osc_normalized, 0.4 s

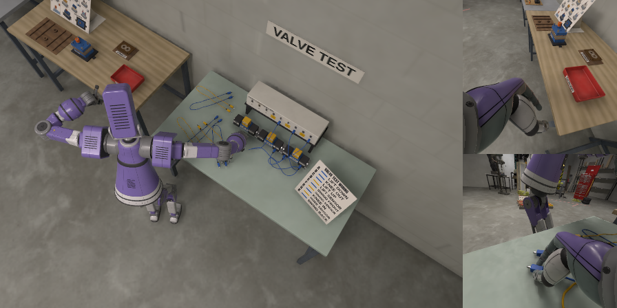R 175 -505 17, -43 -9 -90, -20 98 0, 1, tips 15 36 123, 16 59 124, 6 43 67, -10 41 59. L 420 300 243, 30 -54 -79, -38 -82 42, 13, tips 15 -27 124, 15 -67 125, 7 -43 74, -10 -40 66. Base. Camera -732 -589 2198, 41 2 -91, 11 -99 2

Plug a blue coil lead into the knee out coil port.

[0.017, 0.007, 0.186, 0.000, 0.000, 0.000, 1.00, 0.000, 0.007, -0.002, 0.000, 0.000, 0.000, 0.000, 0.003, -0.011, 0.000, 0.007, -0.012, 0.000, 0.000, 0.000, 0.000, 0.000, 0.000, 0.72, 0.000, 0.000, 0.000, 0.000, 0.000, 0.000, 0.000, 0.000, 0.000, 0.000, 0.000, 0.000, 0.000, 0.000, 0.000]
